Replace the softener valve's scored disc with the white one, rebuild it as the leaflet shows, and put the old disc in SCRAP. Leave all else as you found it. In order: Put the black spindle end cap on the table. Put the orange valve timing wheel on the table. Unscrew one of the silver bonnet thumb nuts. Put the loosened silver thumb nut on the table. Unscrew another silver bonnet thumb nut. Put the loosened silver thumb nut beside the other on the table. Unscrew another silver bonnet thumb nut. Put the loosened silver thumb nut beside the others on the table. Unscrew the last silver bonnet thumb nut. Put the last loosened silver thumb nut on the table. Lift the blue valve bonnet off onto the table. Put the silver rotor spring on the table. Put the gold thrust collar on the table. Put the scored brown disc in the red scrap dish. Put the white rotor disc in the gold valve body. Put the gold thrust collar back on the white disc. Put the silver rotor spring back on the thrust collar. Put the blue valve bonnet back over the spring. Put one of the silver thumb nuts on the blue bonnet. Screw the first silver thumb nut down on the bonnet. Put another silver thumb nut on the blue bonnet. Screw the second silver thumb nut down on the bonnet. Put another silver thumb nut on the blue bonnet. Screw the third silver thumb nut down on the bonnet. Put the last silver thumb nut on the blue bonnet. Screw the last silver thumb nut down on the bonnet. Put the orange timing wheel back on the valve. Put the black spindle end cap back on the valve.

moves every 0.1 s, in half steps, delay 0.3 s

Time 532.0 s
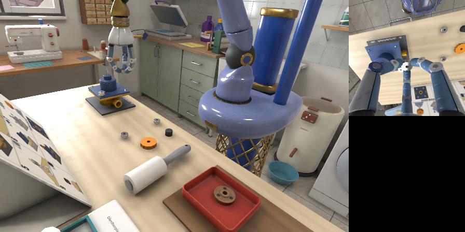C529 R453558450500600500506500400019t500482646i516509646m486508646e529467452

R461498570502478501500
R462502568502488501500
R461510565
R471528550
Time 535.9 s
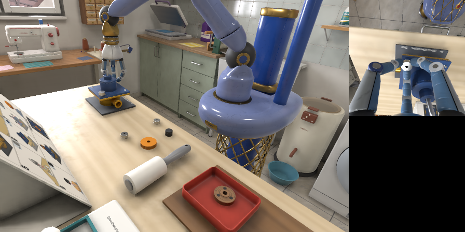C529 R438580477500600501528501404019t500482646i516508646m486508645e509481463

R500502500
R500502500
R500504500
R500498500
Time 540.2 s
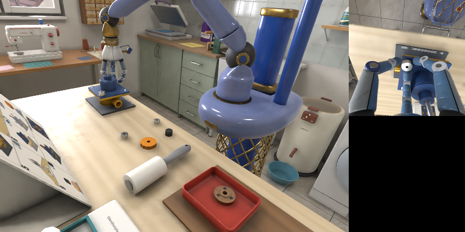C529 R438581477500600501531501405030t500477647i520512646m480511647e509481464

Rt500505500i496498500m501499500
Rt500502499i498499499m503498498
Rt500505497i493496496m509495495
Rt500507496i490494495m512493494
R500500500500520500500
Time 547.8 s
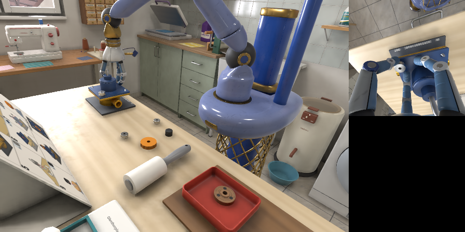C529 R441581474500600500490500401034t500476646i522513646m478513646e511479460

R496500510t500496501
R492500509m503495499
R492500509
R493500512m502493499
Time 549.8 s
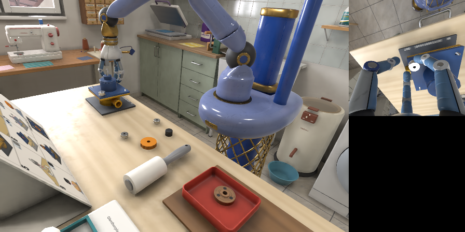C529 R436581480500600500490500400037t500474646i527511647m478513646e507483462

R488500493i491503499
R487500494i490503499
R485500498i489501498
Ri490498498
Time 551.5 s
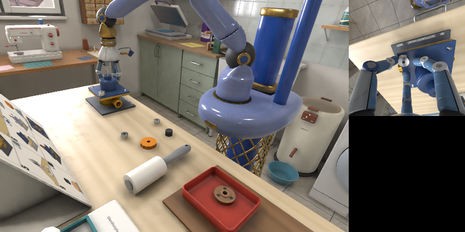C529 R436581474500600501490501401037t500471647i521512646m478513646e508482460

R511500493t500506499
R511500493
R514500500t500507498
R516498508t500507498
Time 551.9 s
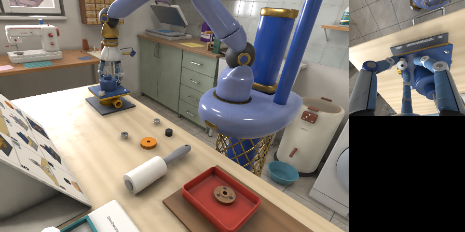C529 R438581474500600501490501401037t500471647i522513646m478513646e510480460

R516500515t500506498
R513500517t500501499
R504500512t500497501
R497500508t500496501
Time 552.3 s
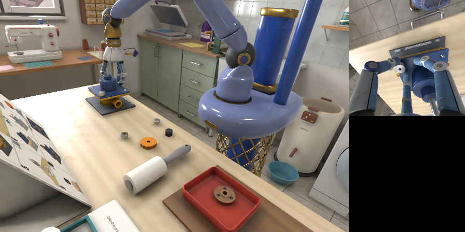C529 R442581474500600500490500400033t500477646i522513646m478513646e512479460

R493500507m502496499
R491500511m501494499
R493500512m501493499
R494500513m502492499
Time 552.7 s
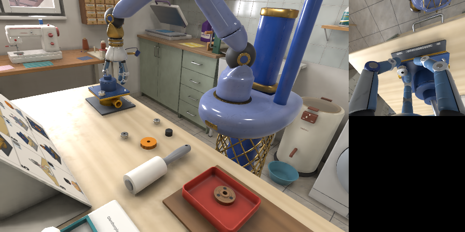C529 R442581477500600500490500400037t500475646i522513646m477517647e511479461

R498500515
R501500517m503490498
R504500517
R503500514m506490497
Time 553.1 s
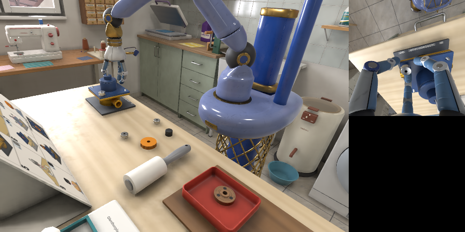C529 R440581478500600500490500400038t500474646i522513646m476517648e510480462

R495500508m508493497
R483500504m508495497
R477500502m504501499
R476500501m499505501
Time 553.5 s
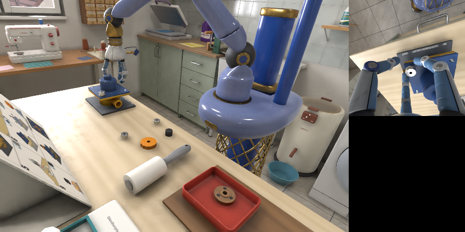C529 R440581481500600500490500401036t500474646i522513646m475509647e510480463

R485498498m498506502
R494498491
R496500488m498503501
R497500486i495502499
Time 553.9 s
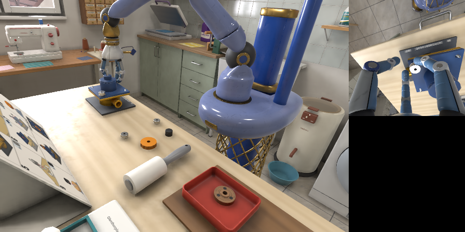C529 R436581482500600500490500401035t500474646i526512647m479510646e507483463

R494500487m499501500
R491500487i493502499
R489500491i492503499e495506490
R488500493i491502498
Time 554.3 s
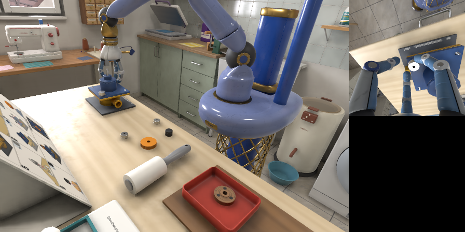C529 R436581479500600500490501400038t500474646i527512647m478513647e507483462

R487500494i490501498
R488500497i490499497
R498498492i491497497
R508500484i492495497
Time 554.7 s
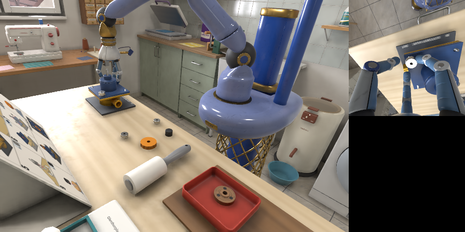C529 R434581477500600500490500400039t500474646i525517648m477513647e506484461

R515500481i494496498
R513498482i502498500
R511498490i505499502
R511500498i506500502
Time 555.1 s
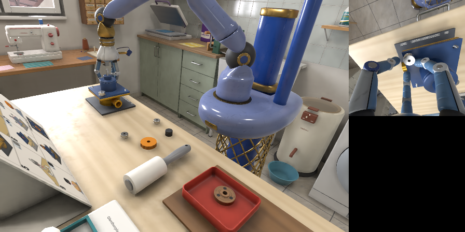C529 R434581475500600500490500401033t500474646i517514645m477513647e507483460

R513500499
R511500498t500504499
R511500498
R510500495t500505499i501500500
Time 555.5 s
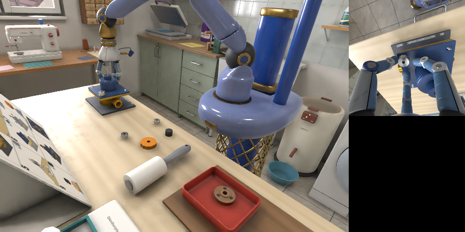C529 R437581474500600501490501401037t500471647i521513647m477513647e508482459

R511500493
R511500493t500506498
R513500499t500507498
R515500507
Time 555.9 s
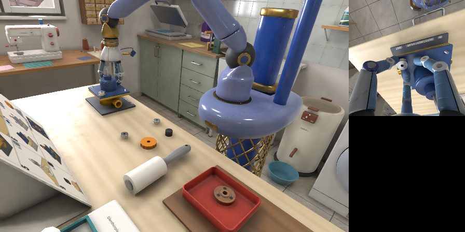C529 R438581474500600501490501401038t500471648i522513647m477513647e510480459

R516500515t500506498
R515498517t500502499
R506498513t500498501
R496500510t500496501
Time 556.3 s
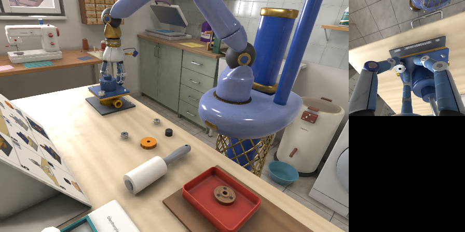C529 R441581474500600500490500400034t500477646i522513647m477513647e511479459

R492500509m503496499
R492500509m502494499
R493500512m502493499
R495500516
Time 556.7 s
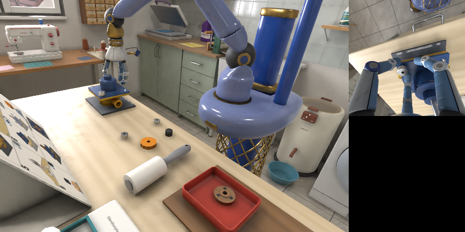C529 R442581477500600500490500400038t500475646i522513647m477518647e511479460

R498500515m502491498
R500500514m503490498
R503500514m505489497
R503500514m507490497
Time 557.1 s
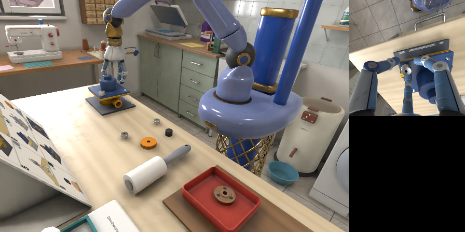C529 R440581478500600500490500400039t500474646i522513647m475518648e510480461

R495500511
R484500506m509495497
R477500502m505500498
R476500501m499505501
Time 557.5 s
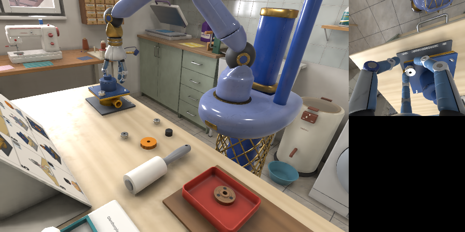C529 R440581481500600500490500401037t500474646i522513647m474509647e510481462

R485500498m497506502
R495500492
R498500489i496501499
R496500488i495502499
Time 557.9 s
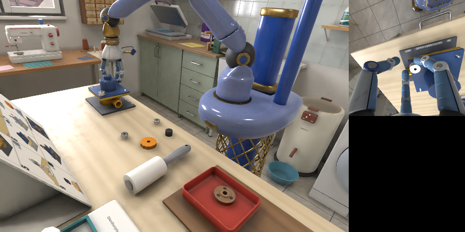C529 R436581482500600500490500401035t500474646i525513647m480509645e507483463

R494500487i494502499m499501500
R493500489
R489500491i492502499
R486500491
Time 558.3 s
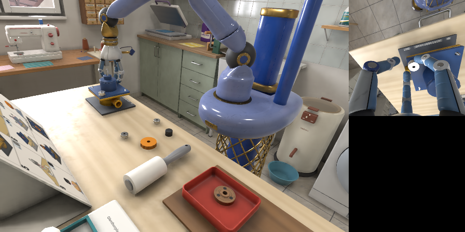C529 R436581480500600500490500400037t500474646i526512647m478512646e507483462

R485500493i490502498
R487498499i490500497
R490498501i490498497
Ri491495497
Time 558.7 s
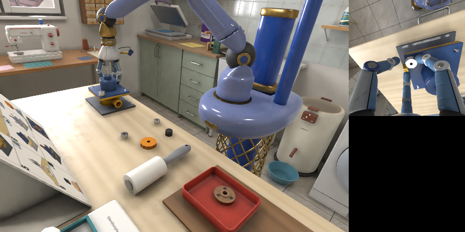C529 R434581478500600500490500400039t500474646i526515648m477513646e506484461

Ri494496498
R502500501
Ri498494498
Ri499493499
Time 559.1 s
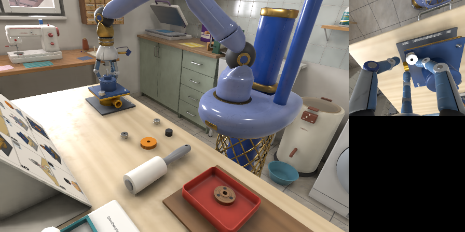C529 R432581477500600500490500401035t500474646i518518646m477513646e505485461

R506500494i500492499
R511500486i500495499
R516498482i502495499
R513498482i504496500
R511500490i504500501
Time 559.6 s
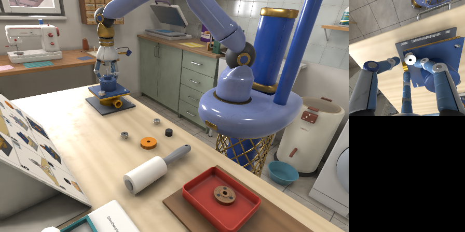C529 R434581475500600500490500401033t500474646i517512645m477513646e506484460

R511500498i504502502
R513500499
R513500499t500503500
R511500498t500504499
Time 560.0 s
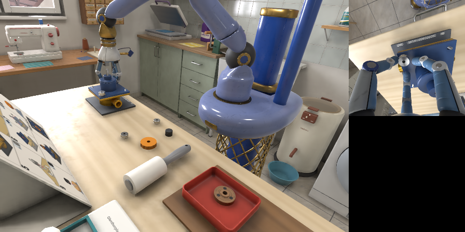C529 R436581474500600501490501401036t500472647i521511646m477513646e508482459

R512500496t500505499i500501500
R511500493
R511500493t500506498
R513500499
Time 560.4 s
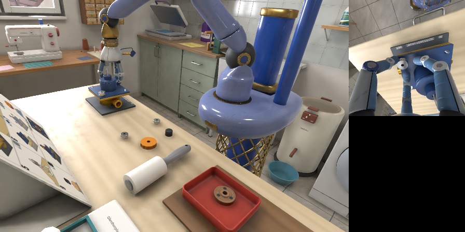C529 R438581474500600501490501401038t500471647i523512647m477513646e509481459

R515498507t500507498
R516498515
R515500517t500501500
R506500513t500497501
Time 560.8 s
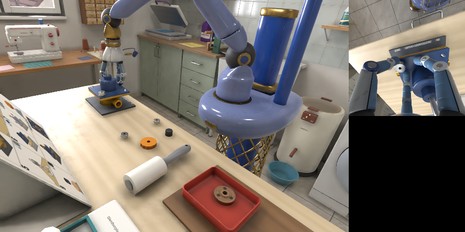C529 R441581474500600500490500401035t500476646i522513647m477513646e511479459

R496500510m502498500
R492500509t500497501m503496500
R491500511m502494499
R493500512t500499500m502493499
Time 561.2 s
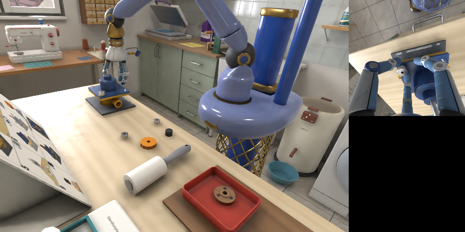C529 R442581476500600500490500400037t500476646i522513647m476517647e512479460

R494500513
R498500515m502491498
R499500516
R502500515m504489497
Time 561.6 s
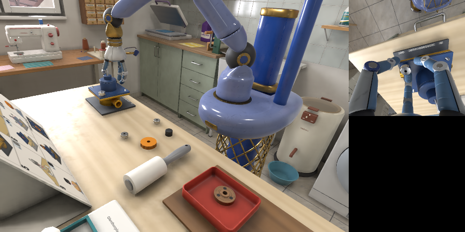C529 R441581478500600500490500400038t500474647i522513647m477518648e510480461

R503500514m506490497
R495500511m508492497
R484500506m508495497
R476500501m503501499
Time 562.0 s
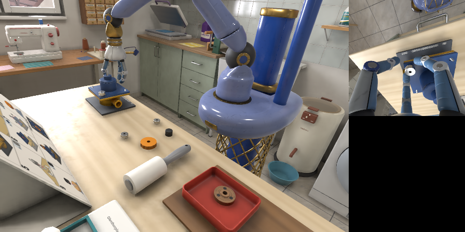C529 R440581481500600500490500401038t500474647i522513647m473511647e510480462

R477500499m499505501
R486500496m497506502
R495500492
R498500489i496501499
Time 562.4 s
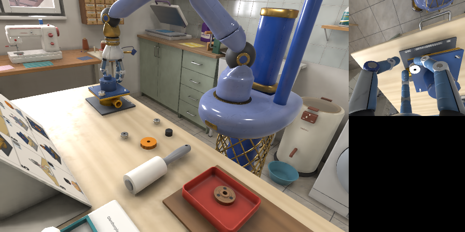C529 R436581482500600500490500401035t500474647i525513647m480510645e507483463

R496500488i495502499
R493500489i494502499
R492500490i493502499
R489500491i492502499
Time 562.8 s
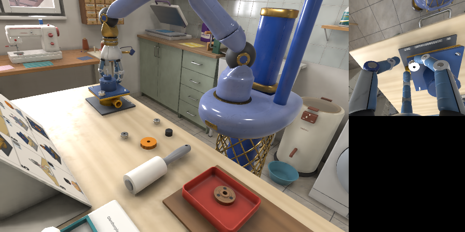C529 R436581480500600500490500400037t500474647i526512647m478512646e507483462

R486500491i491502498
R487500494i490502498
R488498497i489500497
R495498492i490497497
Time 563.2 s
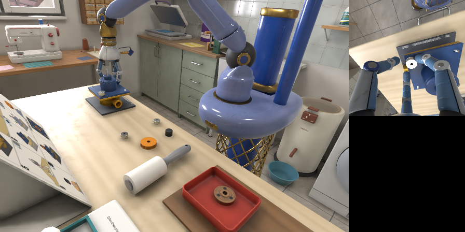C529 R434581478500600500490500400039t500474647i527515648m478512646e506484461

R507500485i492495497
R515500481i495497498
R513498482i503498501
R511500490i506499502
